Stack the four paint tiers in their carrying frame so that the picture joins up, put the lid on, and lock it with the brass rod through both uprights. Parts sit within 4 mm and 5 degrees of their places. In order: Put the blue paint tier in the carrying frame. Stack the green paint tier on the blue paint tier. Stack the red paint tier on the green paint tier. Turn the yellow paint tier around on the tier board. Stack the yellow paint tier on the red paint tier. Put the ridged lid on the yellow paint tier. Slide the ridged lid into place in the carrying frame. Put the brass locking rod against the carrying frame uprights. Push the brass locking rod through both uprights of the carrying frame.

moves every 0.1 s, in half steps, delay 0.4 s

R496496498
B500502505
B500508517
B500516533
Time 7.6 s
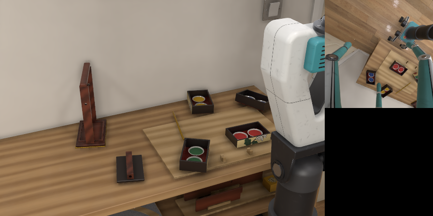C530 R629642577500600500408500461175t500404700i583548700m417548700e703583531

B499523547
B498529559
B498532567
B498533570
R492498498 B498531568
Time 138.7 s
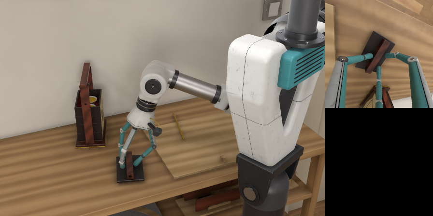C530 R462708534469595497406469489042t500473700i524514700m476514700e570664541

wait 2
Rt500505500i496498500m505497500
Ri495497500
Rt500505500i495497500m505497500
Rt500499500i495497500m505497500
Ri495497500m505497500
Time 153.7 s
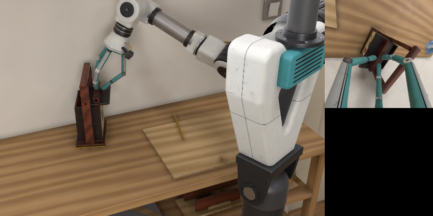C530 R437668588458591496410458493016t500486699i513507700m487508699e546636562

R511500495t500505500i495497500m504498500
R510506496t500504500m504498500
R507510496m504497500
R505510497t500507497i490494496m508495497
R502510496t500521491i473484486m525486487
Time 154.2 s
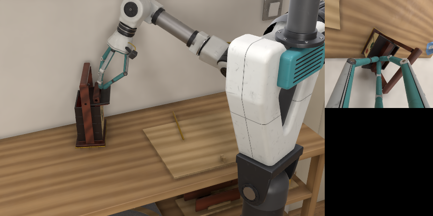C530 R440668588458591496410457492001t500494700i506503700m493504699e548636563

R498510497t500535481i457475471m541476473
R497512495t500542475i449470461m549471463
R495510496t500541476
R492506495t500539478
R491502496i450468461
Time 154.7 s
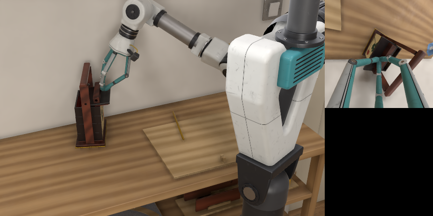C530 R441670588458591496410458492000t500496699i504503700m496503699e550638562

R491500496
R491500496
R491500496
R491498496
R491498496
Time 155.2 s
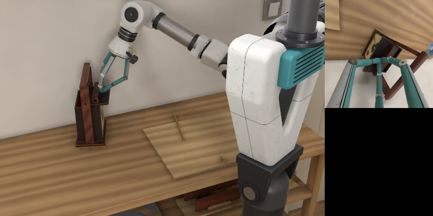C530 R440672588458591496410458492000t500500697i502505700m496504699e549638562

R491498496
R492498495
R493498497
R491498496
R491500496
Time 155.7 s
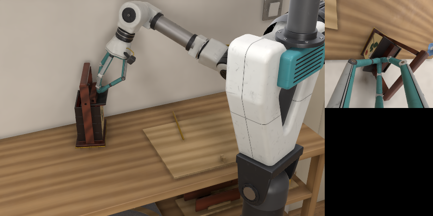C530 R438672588458591496410458492000t500500697i502505700m496504699e548638561

R489500497
R489500497
R491498496
R491498496
R491498496
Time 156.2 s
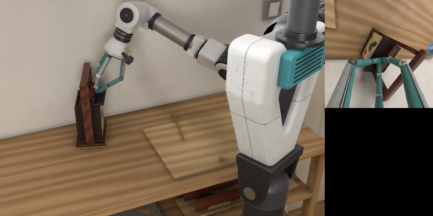C530 R436672588458591496410458492000t500500697i502505700m496504699e546637561

R492498495
R494498494
hold
hold
hold
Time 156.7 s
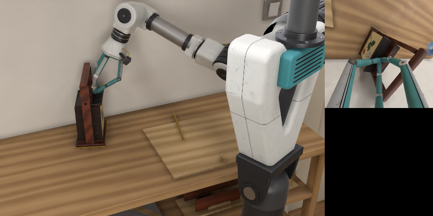C530 R434673588458591496410458492000t500500696i502505700m496504699e544636561

hold
R499498498
hold
R497498499
R497498499
R496498500
hold
R494498499
hold
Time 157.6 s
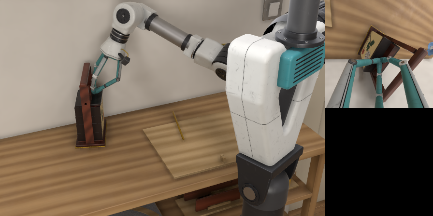C530 R434673588458591496410458492000t500500696i502505700m496504699e544636561

R496498498
hold
hold
hold
hold
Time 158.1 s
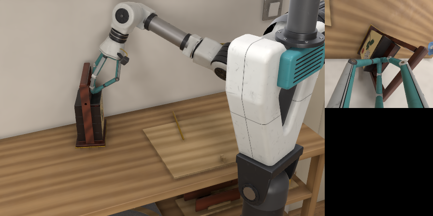C530 R433673588458591496410458492000t500500696i502505700m496504699e543636561

R499498498
hold
R497498499
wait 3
R506496499
R515494498t500537480i451468462m549471464
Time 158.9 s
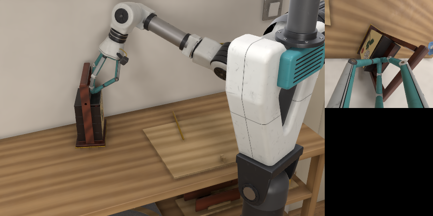C530 R432673588458591496410458492000t500500696i502505700m496504699e543635561

R528490492t500526487i462474474m538477476
R539486483t500508497i485487491m516489492
R545484477t500488503i507500499m495501500
R547482473t500493502i504500499m497500500
R549482472t500490502i508503500m493504501
R545484474t500489501i510506501m490506501
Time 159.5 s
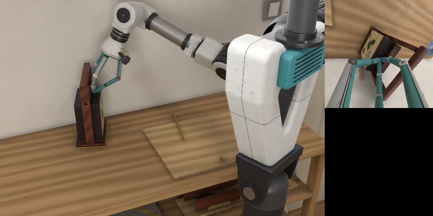C530 R435672588458591496410458492000t500500697i503505700m496504699e544636561

R533486482t500490500i509505500
hold
hold
hold
hold
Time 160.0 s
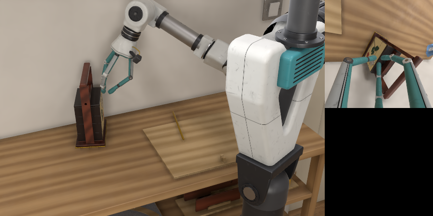C530 R444669584458590496410457492020t500483700i514508700m486508700e552639562

R527496495
R555496494e546518502
R581498495
R591502495501500497500t500497500i503502500m497502499
R588512502502498492500t500492500i507504500m493505499
R581524509502496485500t500498500i502501500m498502500
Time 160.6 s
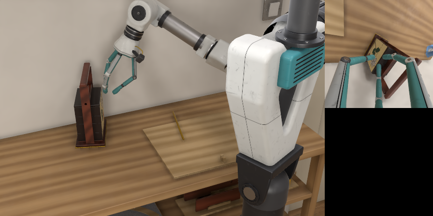C530 R446669583458591496410458492026t500480699i517510699m483509700e554640562

R576534512502494477500t500495500i505503500m495503500
R572538514501494476500
R573540516503494475500t500491500i508505500m492504500
R573540516503496475500t500498500i502501500m498501500
R574540518503496475500t500494500i505503500m495503500
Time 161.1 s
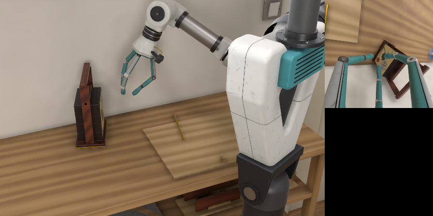C530 R462670584460592497409460491038t500474699i522512699m478513699e568644564

R573542516503494475500t500497500i502501500
R574542518502494473500t500492500i507504500m492504500
R573540516503494475500t500498500i502501500m498501500
R566538516502496477500t500494500i506503500m495503500
R558534514503496482500t500497500i503502500m498501500
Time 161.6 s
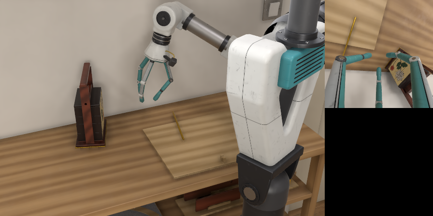C530 R478679588476597497404476487050t500468699i527516699m473516699e575642566

R551534513503498486500t500492500i507504500m493504500
R550534512503498489500t500498500i502501500m498501500
R547536511501498490500t500494500i506503500m494504500
R545532512501498490500t500490500i509505500m491505500
R534524510t500485500i513508500m487508500
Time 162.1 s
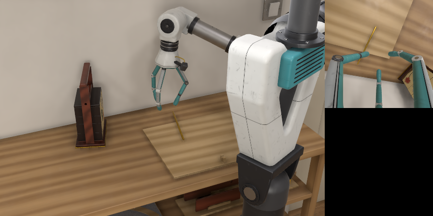C530 R493688591492600498402492484067t500460699i535520699m466520699e580641567

Rt500484500i515509500m485508500
Rt500484500i515509500m485509500
Rt500483500i515509500m485509500
Rt500483500i515508500m485509500
Rt500483500i515508500m485508500
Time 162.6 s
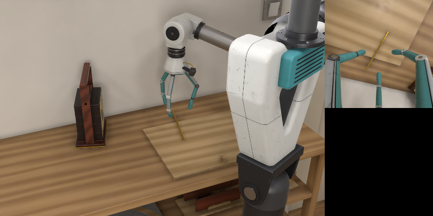C530 R502694595499600499402499482094t500446700i546526700m454527699e586641567

Ri510506500
Rm495503500
hold
Rt500499500i501501500m499501500
Rt500496500i504502500m496502500
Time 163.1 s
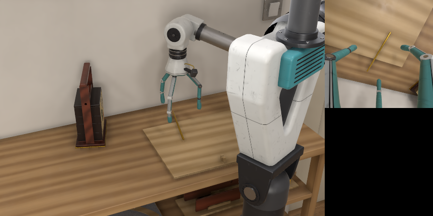C530 R503695595500600499402500482151t500418700i571541700m429541700e587641567

Rt500493500i506503500m494503500
Rt500493500i506503500m494503500
hold
hold
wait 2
R501502497t500503500i497499500m502499500
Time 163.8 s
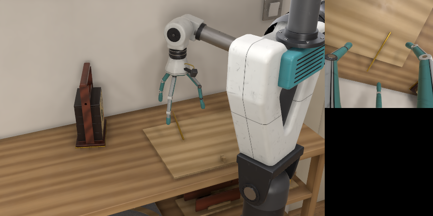C530 R503695595500600499402500482175t500405700i582547700m418547700e587641567

R501506497t500508500i493496500m507496500
R501510497t500512500i490494500m510494500
R500512496t500511500i490494500m510495500
R500512496t500511500i491494500m510495500
R500512496t500511500i491495500m510495500
R501512497t500511500i491495500m509494500
R501512497t500511500i490495500m509494500
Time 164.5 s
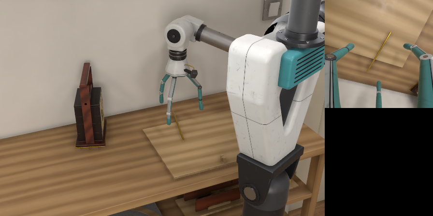C530 R503697595500600499402500482158t500415700i574543700m426543700e587641567

R501512497t500511500i490495500m509494500
R498514497t500511500i490494500m510495500
R500514496t500511500i490494500m510495500
R500514496t500511500i490494500m510494500
R500512496t500511500i490494500m510494500
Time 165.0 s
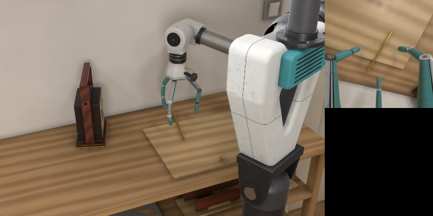C530 R503700595500600499402500482123t500433700i559534700m441534700e587642566

R500512496t500512500i490494500m510494500
R500510496t500512490i490494493m510494493
R500512496t500512479i490494482m510494483
R501512497t500512470i490494472m510494472e498508492
R501512497t500511479i491495476m509495476
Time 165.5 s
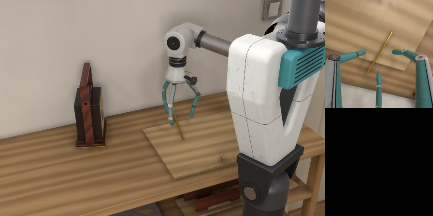C530 R503703595500600499402500482086t500451700i543525700m457525700e587643565

R499512498t500511490i491495487m509495486
R501512497t500510498i491495496m509495496
R501512497t500506499i495497499m505497499
R501512497t500505500i495497500m505497500
R501512497t500501499i499499499m501500499
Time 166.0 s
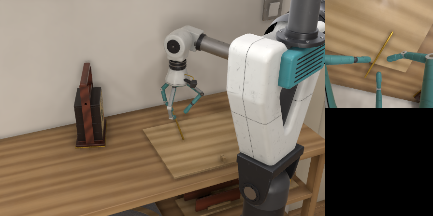C530 R503706594500600499402500482044t500472668i525514670m475514670e587644564

R501512497t500507497i492495496m508495496
R501508497t500502500i498499500m502499500
Rt500504499i495497498m505497498
Rt500510495i489494494m511494494
Rt500499501i501501501m499500501
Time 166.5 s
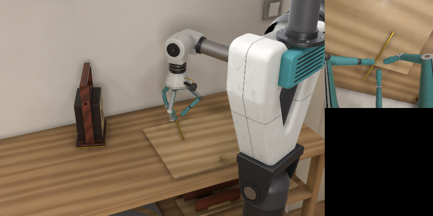C530 R503709595500600499402500482025t500482667i517510667m483510667e587645563

hold
Rm493504505
Rt500497501i503502501m497502501
R499500498t500497500i502501500m498502500
R499504498502498499500i502501500m497502500
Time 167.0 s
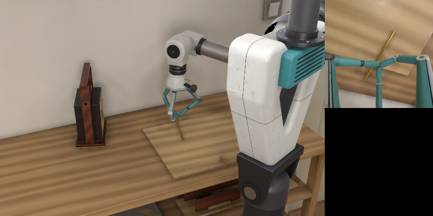C530 R503710595500600499402500482010t500488665i509505665m491505665e587645563

R499506498t500496500i503502500m497502500
R501506497
R501506497
R500508496
R500508496
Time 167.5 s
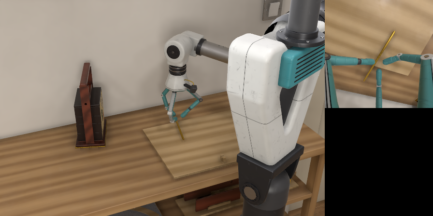C530 R503710595500600499402500482024t500481667i516509667m484509667e587645563

R501508497
R501508497
R501508497
R501508497
R501506497
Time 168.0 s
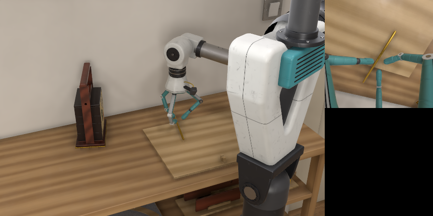C530 R503712595500600500402500481029t500479667i518511667m482510667e587646563

R500506496
R500506496
R498506497
R499506498
R501504497
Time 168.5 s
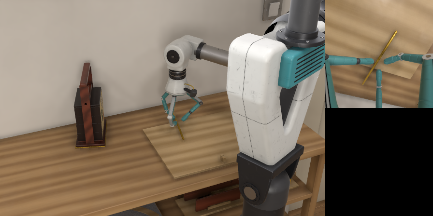C530 R503714595500600500402500481029t500479667i518511667m482510667e587646562

R501504497
R501504497
R501504497
R500504496
R498504497
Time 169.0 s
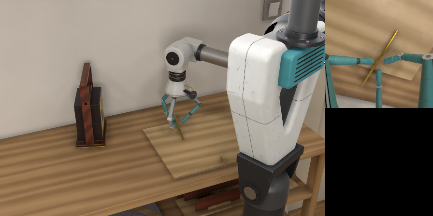C530 R503716595500600500402500481029t500479667i518511667m482510667e587647562

R498504497
R498504497
R501504497
R502506496
R502506496
